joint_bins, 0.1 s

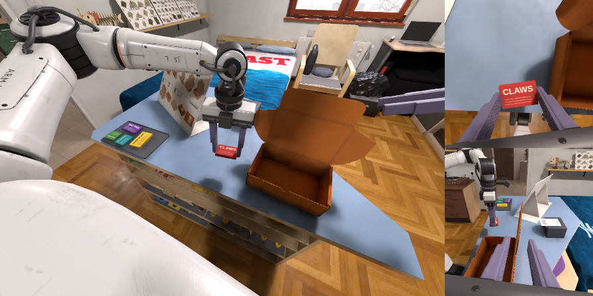R joints 99 35 -96 42 -18 88 103, 600 -152 284, -5 91 -41, 99 0 -11, 34. L joints 109 41 -106 105 -77 84 -106, 445 184 111, -1 1 -100, 24 -97 -1, 68. Torso joints 261. Base. Head 28 46. Camera 141 38 471, 61 33 -72, 47 -88 0

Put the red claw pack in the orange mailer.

128 128 128 128 128 128 128 68 124 111 132 115 129 129 122 119 128 128 128 128 128 128
